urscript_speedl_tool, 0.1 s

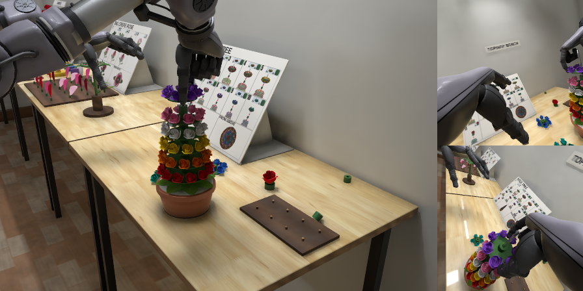R -58 208 761, -12 99 3, 22 0 98, 39, tips 14 8 124, 23 80 126, 5 44 63, -12 43 56, -28 40 51. L -238 211 971, 65 75 -15, -74 56 -37, 96, tips 15 12 123, 26 -105 124, 5 -106 125, -16 -106 122, -40 -102 103. Base. Camera 468, 0 39 92, 100 0 0

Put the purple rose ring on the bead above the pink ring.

speedl(in_tool([0.000, 0.000, 0.000, 0.00, 0.00, 0.00]), a=5) # right
rq_move(149) # right
set_thumb([0.000, -0.021, 0.000]) # right
set_index([0.000, 0.022, 0.001]) # right
set_middle([0.000, 0.000, 0.000]) # right
set_ring([0.000, 0.000, 0.000]) # right
set_little([0.000, 0.000, 0.000]) # right
speedl(in_tool([0.000, 0.000, 0.000, 0.00, 0.00, 0.00]), a=5) # left
rq_move(0) # left
set_thumb([0.000, 0.000, 0.000]) # left
set_index([0.000, 0.000, 0.000]) # left
set_middle([0.000, 0.000, 0.000]) # left
set_ring([0.000, 0.000, 0.000]) # left
set_little([0.000, 0.000, 0.000]) # left
set_base([0.000, 0.000, 0.00])
